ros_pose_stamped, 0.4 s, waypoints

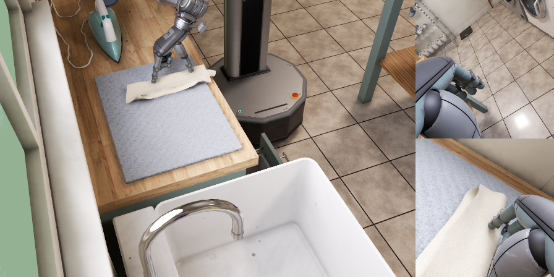R 524 -572 890, 17 1 -98, 5 -100 0, 83, tips 18 -13 147, 18 124 148, 8 52 89, -12 48 79, -25 46 71. L 729 265 1006, 0 0 -100, -100 0 0, 114, tips 18 13 147, 25 -124 148, 5 -124 149, -15 -125 145, -33 -123 122. Camera 1721 -848 1879, -64 21 -73, 34 94 -3
right_pose: {position: {x: 0.5237, y: -0.5719, z: 0.8904}, orientation: {x: -0.996, y: -0.027, z: -0.087, w: 0.001}}
right_gripper: {position: 0.0831}
right_thumb: {thumb_x: 0.0177, thumb_y: -0.0128, thumb_z: 0.1469}
right_index: {index_x: 0.0182, index_y: 0.1241, index_z: 0.1477}
right_middle: {middle_x: 0.0077, middle_y: 0.0521, middle_z: 0.0888}
right_ring: {ring_x: -0.0116, ring_y: 0.0475, ring_z: 0.0788}
right_little: {little_x: -0.0251, little_y: 0.0461, little_z: 0.0706}
left_pose: {position: {x: 0.7288, y: 0.2653, z: 1.0056}, orientation: {x: -0.707, y: 0.707, z: 0.001, w: 0.000}}
left_gripper: {position: 0.1142}
left_thumb: {thumb_x: 0.0179, thumb_y: 0.0126, thumb_z: 0.1470}
left_index: {index_x: 0.0251, index_y: -0.1241, index_z: 0.1484}
left_middle: {middle_x: 0.0048, middle_y: -0.1245, middle_z: 0.1491}
left_ring: {ring_x: -0.0149, ring_y: -0.1253, ring_z: 0.1446}
left_little: {little_x: -0.0334, little_y: -0.1229, little_z: 0.1224}

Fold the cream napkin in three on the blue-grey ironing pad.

right_pose: {position: {x: 0.5203, y: -0.6058, z: 0.9128}, orientation: {x: -0.996, y: -0.032, z: -0.088, w: 0.001}}
right_gripper: {position: 0.0836}
right_thumb: {thumb_x: 0.0176, thumb_y: -0.0131, thumb_z: 0.1471}
right_index: {index_x: 0.0182, index_y: 0.1242, index_z: 0.1481}
right_middle: {middle_x: 0.0077, middle_y: 0.0520, middle_z: 0.0888}
right_ring: {ring_x: -0.0118, ring_y: 0.0476, ring_z: 0.0781}
right_little: {little_x: -0.0248, little_y: 0.0460, little_z: 0.0706}
left_pose: {position: {x: 0.7288, y: 0.2653, z: 1.0057}, orientation: {x: -0.707, y: 0.707, z: 0.001, w: 0.000}}
